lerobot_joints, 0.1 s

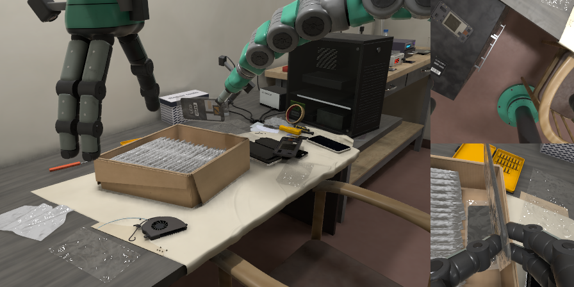R joints -28 18 6 12 -36 14 114, 910 -9 226, 68 -9 -73, 12 -97 23, 0, tips 0 -7 143, 12 9 146, -12 9 147. L joints 21 11 8 9 -14 37 83, 531 555 401, 0 0 -100, 46 -89 0, 126, tips 0 75 145, 12 -74 147, -12 -74 147. Camera 201 745 520, 65 -66 -38, -72 -69 -3
{"right_j1.pos": -28.1, "right_j2.pos": 17.9, "right_j3.pos": 6.1, "right_j4.pos": 12.3, "right_j5.pos": -36.3, "right_j6.pos": 13.5, "right_j7.pos": 113.7, "right_grip.pos": 0, "right_thumb_x.pos": 0.0, "right_thumb_y.pos": -7.4, "right_thumb_z.pos": 142.9, "right_index_x.pos": 11.5, "right_index_y.pos": 9.3, "right_index_z.pos": 146.4, "right_middle_x.pos": -11.5, "right_middle_y.pos": 8.7, "right_middle_z.pos": 147.0, "left_j1.pos": 20.8, "left_j2.pos": 10.6, "left_j3.pos": 7.9, "left_j4.pos": 9.2, "left_j5.pos": -14.3, "left_j6.pos": 36.7, "left_j7.pos": 82.9, "left_grip.pos": 100, "left_thumb_x.pos": 0.0, "left_thumb_y.pos": 75.1, "left_thumb_z.pos": 145.4, "left_index_x.pos": 11.5, "left_index_y.pos": -74.1, "left_index_z.pos": 146.5, "left_middle_x.pos": -11.5, "left_middle_y.pos": -74.1, "left_middle_z.pos": 146.5}

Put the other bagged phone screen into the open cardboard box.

{"right_j1.pos": -27.7, "right_j2.pos": 17.9, "right_j3.pos": 6.0, "right_j4.pos": 12.4, "right_j5.pos": -36.5, "right_j6.pos": 12.9, "right_j7.pos": 113.8, "right_grip.pos": 0, "right_thumb_x.pos": 0.0, "right_thumb_y.pos": 10.6, "right_thumb_z.pos": 133.8, "right_index_x.pos": 11.5, "right_index_y.pos": -13.6, "right_index_z.pos": 133.5, "right_middle_x.pos": -11.5, "right_middle_y.pos": -15.1, "right_middle_z.pos": 133.5, "left_j1.pos": 20.8, "left_j2.pos": 10.6, "left_j3.pos": 7.9, "left_j4.pos": 9.1, "left_j5.pos": -14.3, "left_j6.pos": 36.8, "left_j7.pos": 82.9, "left_grip.pos": 100, "left_thumb_x.pos": 0.0, "left_thumb_y.pos": 75.2, "left_thumb_z.pos": 145.4, "left_index_x.pos": 11.5, "left_index_y.pos": -74.1, "left_index_z.pos": 146.5, "left_middle_x.pos": -11.5, "left_middle_y.pos": -74.1, "left_middle_z.pos": 146.5}
